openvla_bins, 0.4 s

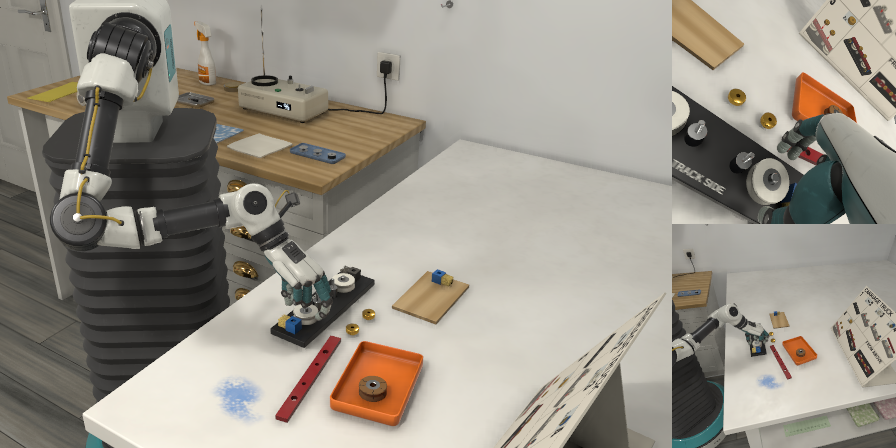R -59 157 1353, 0 88 47, 84 26 -48, 59, tips 15 10 124, 24 83 125, 7 84 125, -10 40 66, -21 39 59. Base. Camera 825, 1 -88 -47

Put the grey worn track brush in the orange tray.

137 101 132 128 128 128 156 128 128 128 128 128 128 128 128 128 128 128 128 128 128 128 128 128 128
